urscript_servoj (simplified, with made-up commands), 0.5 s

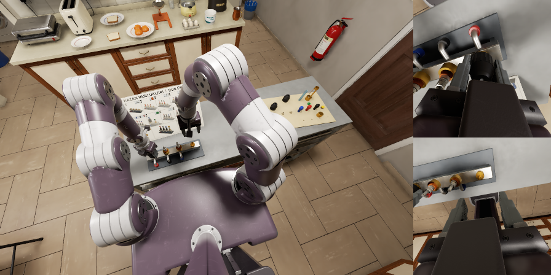R joints -24 18 35 99 0 29 23, 387 -46 1057, 0 0 -100, 1 -100 0, 60. L joints 0 63 -10 127 89 0 61, 385 189 926, 0 0 -100, 49 87 0, 42. Torso joints 858. Base. Camera 4 -16 1714, 45 -13 -89, -27 -96 0
right: servoj([-0.4130, 0.3056, 0.6056, 1.7298, 0.0014, 0.5014, 0.4026])
right: rq_move(92)
left: servoj([0.0010, 1.1004, -0.1758, 2.2171, 1.5565, 0.0019, 1.0725])
left: rq_move(142)
set_torso([0.858])
set_base([0.000, 0.000, 0.0000])

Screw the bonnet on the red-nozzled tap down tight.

left: servoj([-0.0003, 1.1098, -0.1956, 2.2261, 1.2697, 0.0015, 0.8088])
left: rq_move(149)
